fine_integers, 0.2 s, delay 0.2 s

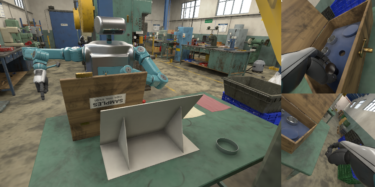R 418 -386 159, 0 0 -100, 100 -2 0, 0, tips 33 78 95, 29 110 121, 6 40 64. L 450 38 63, 0 0 -100, -94 34 0, 35, tips 15 -20 124, 21 -70 125, 4 -68 125. Base. Camera 1305 -43 502, -90 22 -38, 23 97 2
41832,-38589,15896,22373,22026,39,0,3271,7782,9473,2920,11030,12136,552,4042,6397,44971,3768,6259,18024,-25694,19,3450,1527,-1991,12427,2127,-7046,12511,362,-6837,12485,0,0,0

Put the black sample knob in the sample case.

41812,-38611,15897,22375,22025,39,0,3295,7796,9497,2899,11065,12109,550,4056,6397,45311,3839,6367,18191,-25694,-100,1964,1627,-3840,12048,2040,-5838,12218,409,-6275,12311,2,0,0
